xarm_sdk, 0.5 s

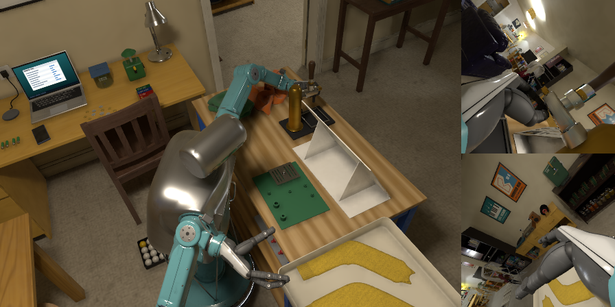R 407 -357 409, 93 37 0, 35 -89 -29, 96, tips 15 -12 123, 21 106 124, 4 106 125. L 483 564 163, 34 -93 16, -94 -34 0, 6, tips 16 -30 124, 16 -59 123, 7 -44 69. Base. Camera 461 -762 1223, -20 65 -73, 98 18 -11
right.set_servo_cartesian([407.4, -357.3, 409.3, -89.2, -73.1, -69.2])
right.set_gripper_position(850)
right.move_thumb(15.0, -11.9, 123.1)
right.move_index(21.2, 105.6, 124.3)
right.move_middle(4.0, 106.2, 125.3)
left.set_servo_cartesian([482.5, 563.6, 163.3, 0.3, -80.7, 109.6])
left.set_gripper_position(55)
left.move_thumb(15.6, -30.1, 123.7)
left.move_index(16.0, -59.2, 123.4)
left.move_middle(6.7, -43.6, 69.0)
base.move(0.0, 0.0, 0.0)

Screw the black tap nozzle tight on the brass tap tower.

right.set_servo_cartesian([408.2, -357.6, 408.6, -89.4, -73.0, -69.0])
left.set_servo_cartesian([479.9, 562.3, 164.1, -1.1, -80.7, 149.7])
left.set_gripper_position(0)
left.move_thumb(17.4, -49.8, 117.1)
left.move_index(18.2, -46.3, 118.5)
left.move_middle(6.8, -43.7, 63.8)
base.move(0.1, -0.2, 0.0)
